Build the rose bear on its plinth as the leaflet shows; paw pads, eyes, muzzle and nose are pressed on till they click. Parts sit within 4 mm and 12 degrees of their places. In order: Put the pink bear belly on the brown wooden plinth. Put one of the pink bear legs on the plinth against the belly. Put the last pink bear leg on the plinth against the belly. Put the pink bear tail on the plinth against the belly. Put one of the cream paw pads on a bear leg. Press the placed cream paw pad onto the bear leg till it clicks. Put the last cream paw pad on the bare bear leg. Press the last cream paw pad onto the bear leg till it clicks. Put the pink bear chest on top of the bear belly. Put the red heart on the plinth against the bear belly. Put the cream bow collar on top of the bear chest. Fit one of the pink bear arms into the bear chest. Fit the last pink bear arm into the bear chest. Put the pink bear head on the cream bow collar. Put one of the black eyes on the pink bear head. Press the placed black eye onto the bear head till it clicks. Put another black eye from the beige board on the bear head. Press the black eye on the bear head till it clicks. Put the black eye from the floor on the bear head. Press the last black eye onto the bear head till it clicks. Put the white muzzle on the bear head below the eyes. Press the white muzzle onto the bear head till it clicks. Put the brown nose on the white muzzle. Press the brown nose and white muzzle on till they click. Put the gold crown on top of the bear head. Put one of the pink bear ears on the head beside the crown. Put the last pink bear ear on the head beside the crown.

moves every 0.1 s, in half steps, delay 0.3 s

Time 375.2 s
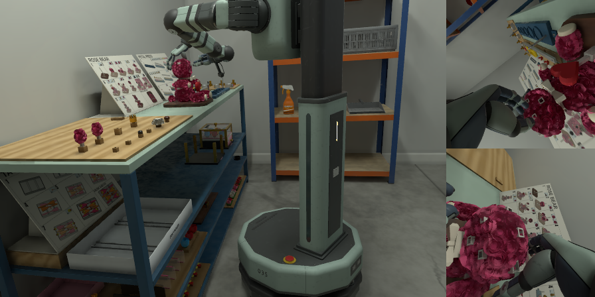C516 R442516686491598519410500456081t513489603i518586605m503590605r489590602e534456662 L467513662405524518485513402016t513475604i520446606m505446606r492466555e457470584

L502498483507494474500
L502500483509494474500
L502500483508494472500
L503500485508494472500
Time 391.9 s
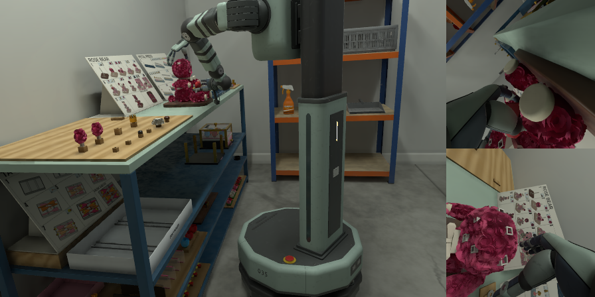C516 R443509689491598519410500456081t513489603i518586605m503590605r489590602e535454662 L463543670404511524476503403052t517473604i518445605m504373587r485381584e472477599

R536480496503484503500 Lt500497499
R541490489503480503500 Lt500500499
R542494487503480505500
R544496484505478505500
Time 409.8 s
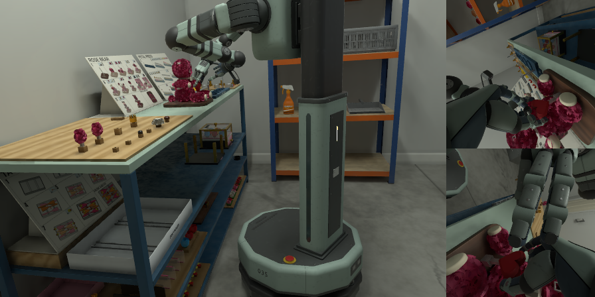C516 R466537670458590513472501404039t511504604i511573605m505538553r491536547e547452674 L484530654413543522479507402052t517473605i518444606m504373587r485380583e458485582

Rm500500505r500499504
Rm500500504r500499503
hold
Rt500501500
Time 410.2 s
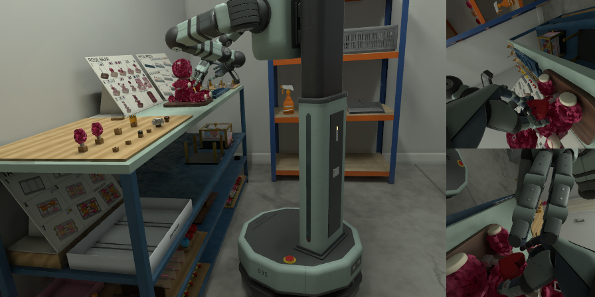C516 R466537670458590513472501404045t512500604i512579605m505536558r491535552e547452674 L484530654413543522479507402052t517473605i518444606m504373587r485380583e458485582

Rr500500501
R502496498 L499498494
R505490497 L497496488
R511480495 L494492481
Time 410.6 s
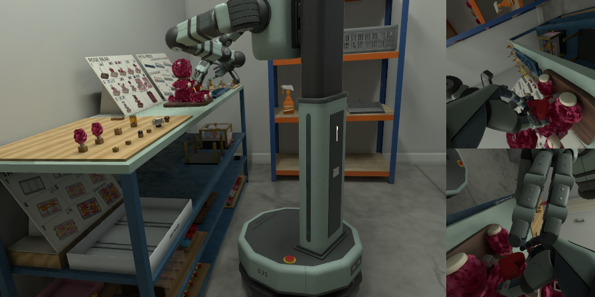C516 R466537670458590513472501404045t512499604i513579605m505536562r491534555e547452674 L484530654413543522479507402052t517473605i518444606m504373587r485380583e458485582

R515470495 L490490472
R517462492496502499500 L489488468500502498500
R519460494489504498500 L485484469499506496500
R516466499485504497500 L482484475498512492500
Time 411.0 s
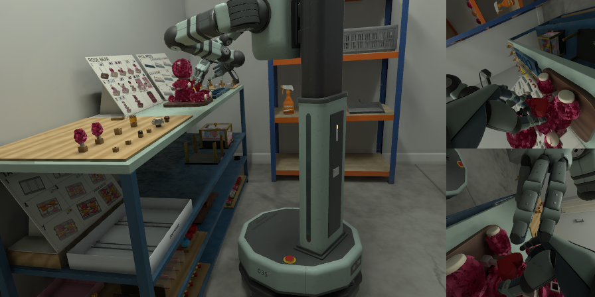C516 R467535670458590513472501404045t513500604i513579605m505536562r491534555e548449674 L483529652413543522479507402052t517473605i518444606m504373587r485380583e457484581

R511478502479506498500 L482484485498516490500
R507488503475508497500 L484484491499518488500
R505490505473508498500 L487482495499520488500e480542416
R505492505473506498500 L487480497499520488500e492586408
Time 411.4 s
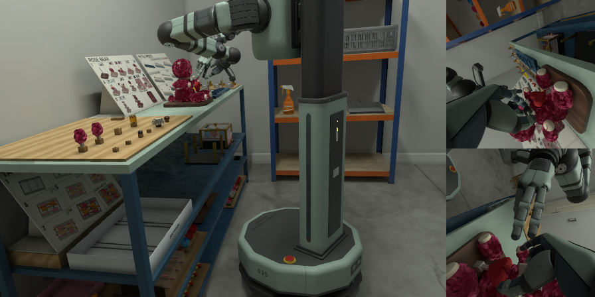C516 R471527669459591508470495405045t513500604i513579605m505536562r491534555e552445676 L480526646415546526474507404052t517473605i518444606m504373587r485380583e452481572

R507492503473506498500 L482482492498518490500e501574422
R507490503473508500500 L480482492498518490500e501524447
R507490505473508500500 L485480495497520488500e493490461
R508492507475508497500 L485482495497520488500
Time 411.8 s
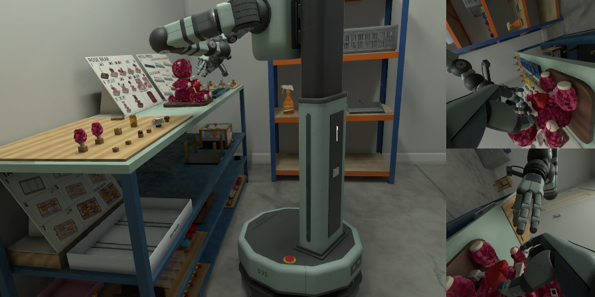C516 R472525670461592491464476410045t513500604i513579605m505536562r491534555e557452681 L477523645425554538461509408052t517473605i518444606m504373587r485380583e448490555

R505492505475508497500 L484482493497518488500
R505490503473508498500 L484482493497518488500
R507490505473508498500 L485482495499518488500
R507490505473508500500 L485484497499518488500
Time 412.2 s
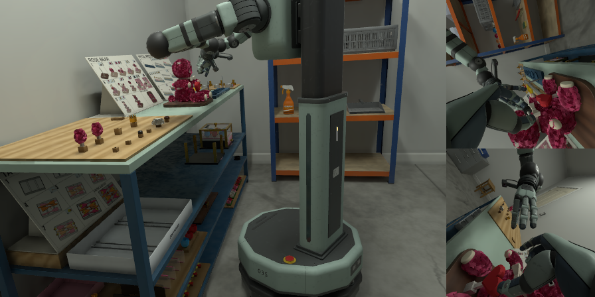C516 R473523670462589475458460419045t513500604i513579605m505536562r491534555e560459685 L473520644436561547449511415051t517473605i518444606m504373587r485380583e447490544

R507490503475508499500 L487484497498518490500
R507492503475506497500 L489486496498514492500
R507492503473506498500 L491490496498510492500
R507494503473508500500 L495492497499508494500
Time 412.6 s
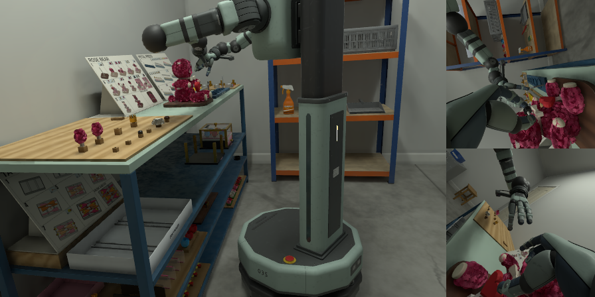C516 R474521671461583460453445431045t513500604i513579605m505536562r491534555e564468688 L469516643449567554439515423051t517473605i518444606m504373587r485380583e446485537

R507492505473508500500 L498494498
R507492505473508498500 L500498500500502500500
R507492503475508497500
R506494499475508497500
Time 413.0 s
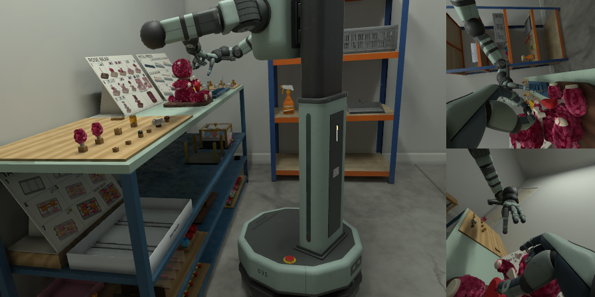C516 R475519671460574446448433446045t513500604i513579605m505536562r491534555e567476689 L467514643458570557433518428051t517473605i518444606m504373587r485380583e446483534

R505496495473508498500
R507498492473508498500
R506500490473508500500
R504500489473508500500
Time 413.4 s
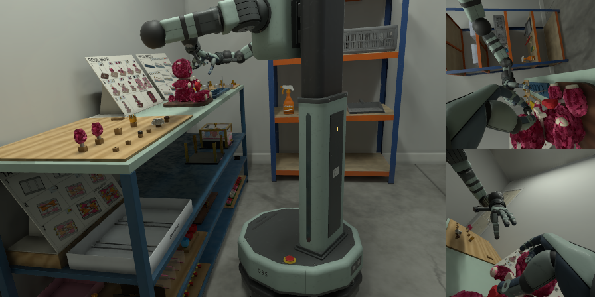C516 R476518672458563435444425464045t513500604i513579605m505536562r491534555e570483689 L467514643458570558432518429051t517473605i518444606m504373587r485380583e446483534

R503502485475506497500
R503502485475506497500
R503502485473508498500
R503502485473508500500
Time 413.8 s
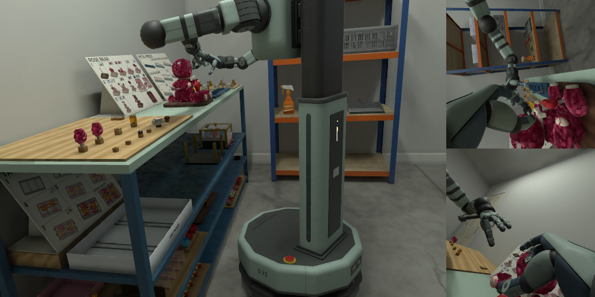C516 R476517670455549426441421484045t513500604i513579605m505536562r491534555e573491688 L467514643458570558432518429051t517473605i518444606m504373587r485380583e446483534

R505502487475508499500 L502498498
R505502485475508497500e516536490
R503502485473508498500
R503504485473508498500
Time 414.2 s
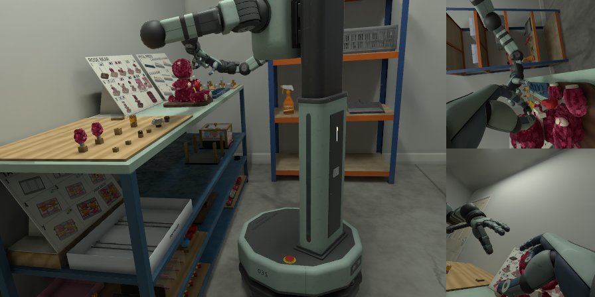C516 R476517667451534420439421503045t513500604i513579605m505536562r491534555e576498687 L467514643458570558432518429051t517473605i518444606m504373587r485380583e446483534

R505504487473508498500
R505502485475508499500
R502500481477506499500
R494498473481504498500
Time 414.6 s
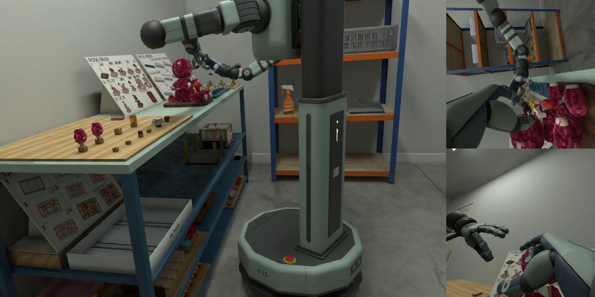C516 R477518664447519417438425523045t513500604i513579605m505536562r491534555e580504685 L467514643458570558432518429051t517473605i518444606m504373587r485380583e446483533

R488494464487504499500
R486494462
R486494466
R490494474
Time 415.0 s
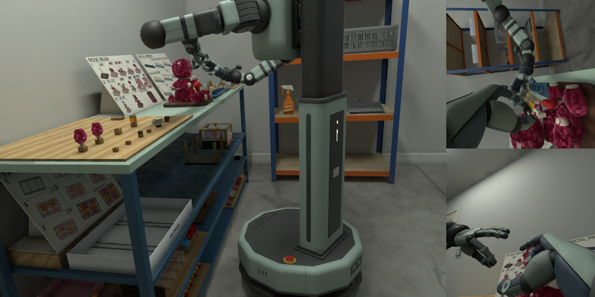C516 R476518660443505418439431538045t513500604i513579605m505536562r491534555e581509682 L467514643458570558432518429051t517473605i518444606m504373587r485380583e446483533

R496496482
R500498490
R501498494
hold
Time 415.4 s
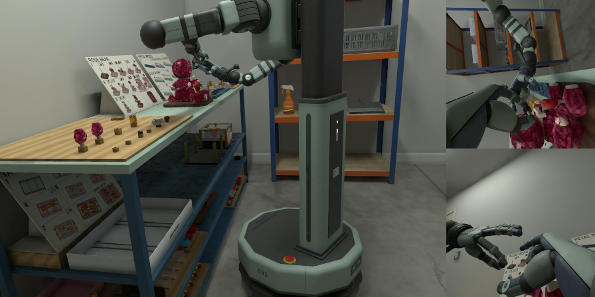C516 R473516653442503418439432540045t513500604i513579605m505536562r491534555e579510682 L467514643458570558432518429051t517473605i518444606m504373587r485380583e446483533

hold
hold
hold
hold
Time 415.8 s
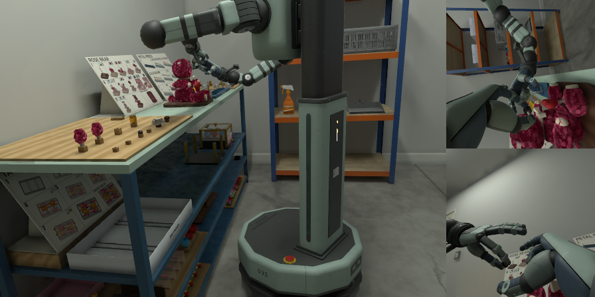C516 R473516651442503418439432540045t513500604i513579605m505536562r491534555e579510682 L467514643458570558432518429051t517473605i518444606m504373587r485380583e446483533

R502498502
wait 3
R502498498t500503500i500497500
R499498496t500507500i500493500
R496498493t500510500i500490500
R494496491t500511500i500489500
R494496491t500510500i500489500
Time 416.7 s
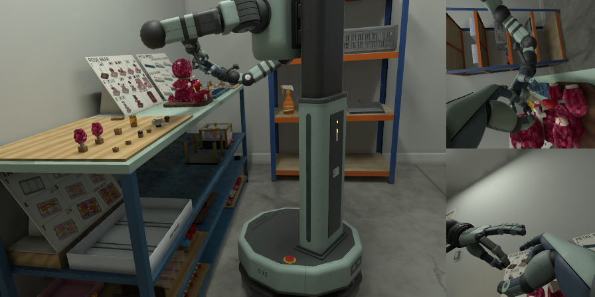C516 R473516652442503418439432540043t513501604i513577605m505536562r491534555e579510682 L467514643458570558432518429051t517473605i518444606m504373587r485380583e446483533

R494496489t500509500i500489500
R495496487t500509500i500495500
R495498487t500507500i500495500
R495498487t500501499i500495499
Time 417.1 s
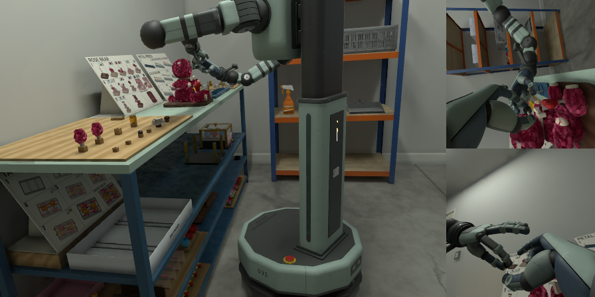C516 R471516650442503418439432540024t512513604i513564606m505536562r491534555e578510681 L467514643458570558432518429051t517473605i518444606m504373587r485380583e446483533

R495498489t501504499i501489498m500500498r500500498
R495498489t500501500i500498500m500501500r501500500
R498498490t500502500i500499500r501500500
R499498494t500506499i500497499m500500499r500500499
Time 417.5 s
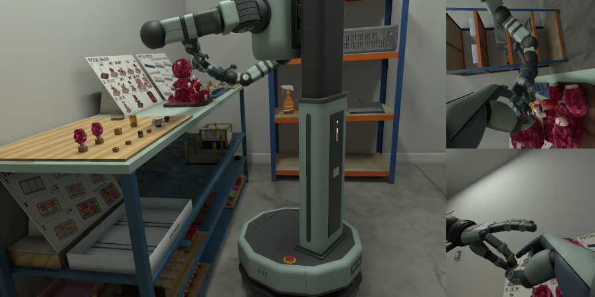C516 R470516647442503418439432540014t513520604i513557605m505536562r491534555e576510681 L467514643458570558432518429051t517473605i518444606m504373587r485380583e446483533

Rt500501500i500502500m500500501r500500501
Rt500499501
R502500498r500500501
hold
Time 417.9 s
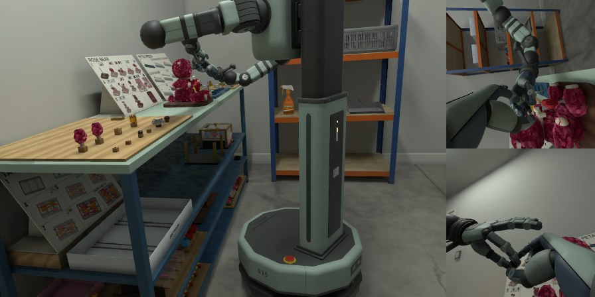C516 R468516646442503418439432540008t513524604i513553604m505537561r492534554e575510680 L467514643458570558432518429051t517473605i518444606m504373587r485380583e446483533

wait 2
Rt500505500i500498501
Rt500507500i500497501
R502498500i500496500
Rt500506500i500493500
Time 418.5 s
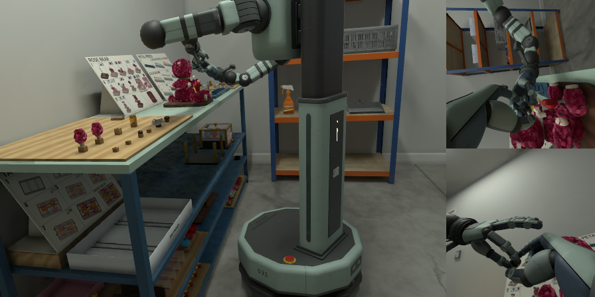C516 R468516646442504418439432540012t513522605i513556605m505537562r492534555e575511680 L467514643458570558432518429051t517473605i518444606m504373587r485380583e446483533

Rt500506500i500493500
Rt500503499i500497499
Rt500508497i501494497m500500499r500500499
Rt501512495i502490495m500500497r500500497
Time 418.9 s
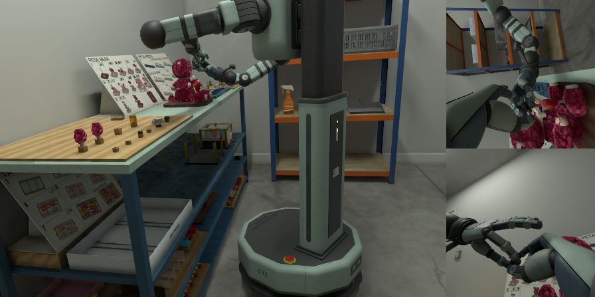C516 R468516646442503418439432540005t513528605i513552606m505537562r492534555e575511680 L467514643458570558432518429051t517473605i518445606m504373587r485380583e446483533

Rt501513495i502489496
Ri502488496m500500497
Rt501508498i501492498m500500497r500500498
Rt501505499i501495499r500500498
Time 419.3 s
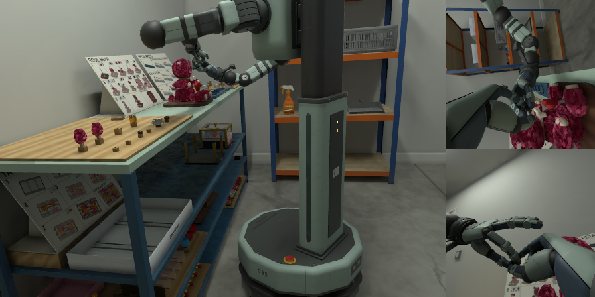C516 R468516646442504418439432540003t512529605i513552605m506537561r492534554e575511680 L467514643458570558432518429051t517473605i518444606m504373587r485380583e446483533

Rm500500497r500500498
Rr500501498 Lt500506500i500498500
Lt500507500
Lt500507500
Lt500507500i500497500
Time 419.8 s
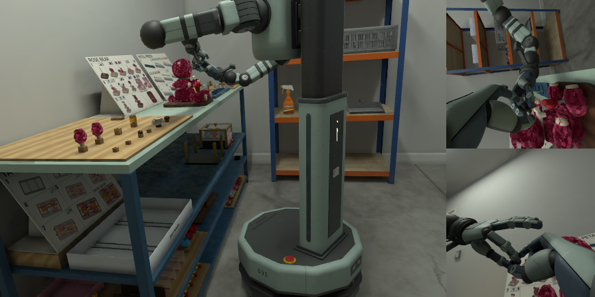C516 R468516646442503418439432540004t512528605i513552605m506537557r492534551e575511680 L467514643458570558432518429051t517473605i518444606m504373587r485380583e446483534

Lt499507500
Li499498500
Li499498500
Li499498500
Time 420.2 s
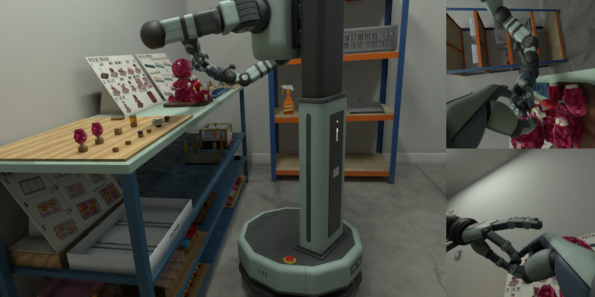C516 R468516646442503418439432540004t512528605i513552606m506537556r492535550e575511680 L467514643458570558432518429060t517480605i518442606m504373587r485380583e446483533

Li500498500
hold
hold
Lt500501500
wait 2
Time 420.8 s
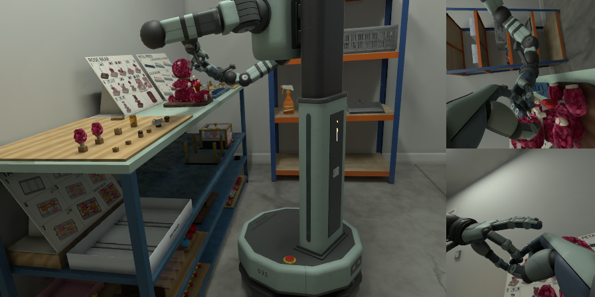C516 R468516646442504418439432540004t512528605i513552606m506537556r492535550e575511680 L467514643458570558432518429068t516486605i518438606m504373587r485380583e446483533

Lt499501500
hold
L504500501
Lt500501500
L502498500
hold
L502498498t500501500
L503494495
L507490492
L513482485
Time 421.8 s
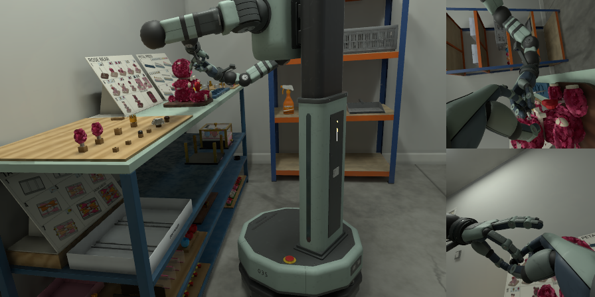C516 R468516646442503418439432540004t512528605i513552606m506537556r492535550e575511680 L467514643458570558432518429069t516487605i518438606m504373587r485380583e446483534

L516476480
L514472479
L508470480
R502498502500502502500t502506498 L497470486e500490490
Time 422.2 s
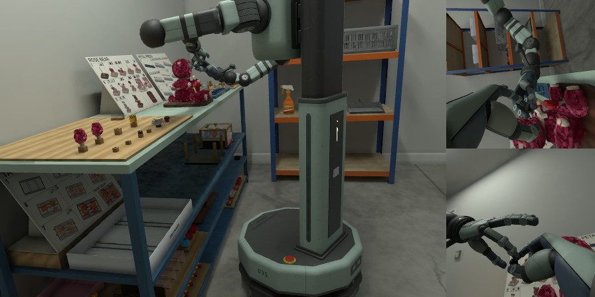C516 R468516646442503418439432540004t512528605i513552606m506537556r492535550e575511680 L468512641458570557432518429070t516488605i518438606m504373587r485380583e446482533

R502498502502504502500 L486472493
R503498503505506503500 L481478498
R503498505507510505500 L482484500
R504498507511516504500 L485490499
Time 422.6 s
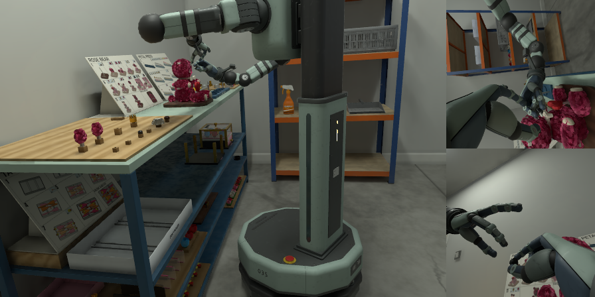C516 R468516646442503419439432541004t513528605i513552606m506537556r492535550e575511680 L469506637458570558432518429070t516488605i518438606m504373587r485380583e446478530

R504496507513520505500 L492492500
R504496507514520509500 L496494501
R506498507516522509500e510508498
R504498509516522507500e510508498
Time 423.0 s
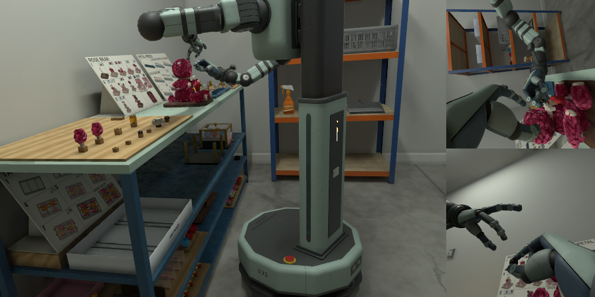C516 R468516647435506424444428541004t514529604i513552606m506537556r492535550e576510681 L465503637458570558432518429070t516488605i518438606m504373587r485380583e446477528

R504498509514522507500
R504498507514522509500
R504498507516522509500
R502496508516522507500
